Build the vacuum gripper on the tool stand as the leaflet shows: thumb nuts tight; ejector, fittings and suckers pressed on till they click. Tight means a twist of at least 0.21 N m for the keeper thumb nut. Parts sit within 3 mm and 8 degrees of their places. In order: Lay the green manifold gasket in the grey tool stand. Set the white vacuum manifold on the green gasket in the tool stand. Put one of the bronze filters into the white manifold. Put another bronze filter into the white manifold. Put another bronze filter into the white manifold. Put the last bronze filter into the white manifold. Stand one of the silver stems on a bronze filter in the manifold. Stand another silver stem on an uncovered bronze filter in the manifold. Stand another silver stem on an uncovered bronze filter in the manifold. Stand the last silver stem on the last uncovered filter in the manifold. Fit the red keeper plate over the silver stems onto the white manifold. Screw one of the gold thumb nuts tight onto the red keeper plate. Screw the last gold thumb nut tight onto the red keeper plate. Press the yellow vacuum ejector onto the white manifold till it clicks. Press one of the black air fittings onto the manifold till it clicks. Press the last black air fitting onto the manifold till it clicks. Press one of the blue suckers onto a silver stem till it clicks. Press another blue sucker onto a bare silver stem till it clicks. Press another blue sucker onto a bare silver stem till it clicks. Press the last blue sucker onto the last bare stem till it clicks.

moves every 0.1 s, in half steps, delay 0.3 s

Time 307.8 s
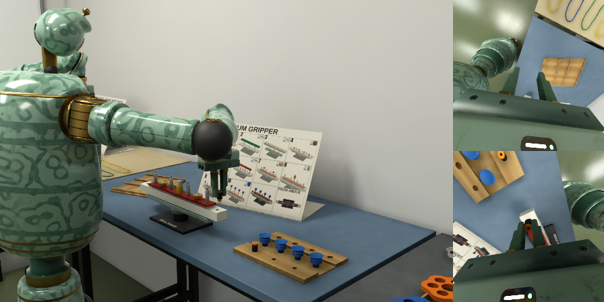C513 R493615595500600499413499450014e491556523 L367576701500600500564500577037e298542709

hold
hold
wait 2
R495508509
R491514516
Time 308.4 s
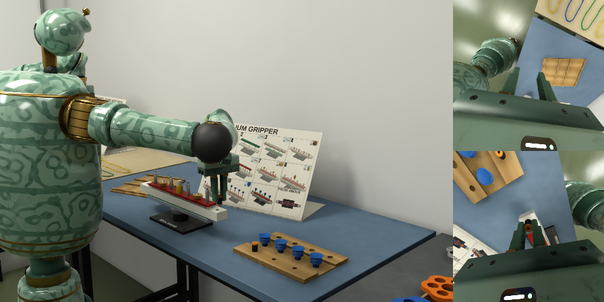C513 R493617596500600500413500450014e491558523 L367576701500600500564500577037e298542709

R491516513502500501500
R494516506
R499514502
R500510500
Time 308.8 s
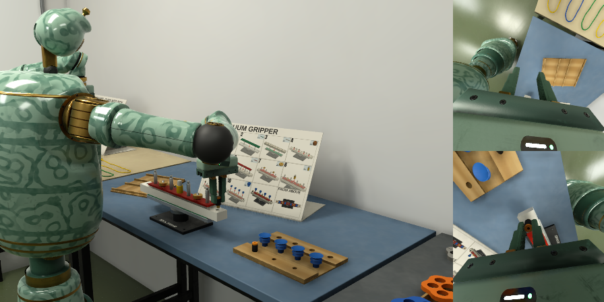C513 R492619598500600500413500450014e492559525 L367576701500600500564500577037e298542709

hold
R500502500
hold
hold
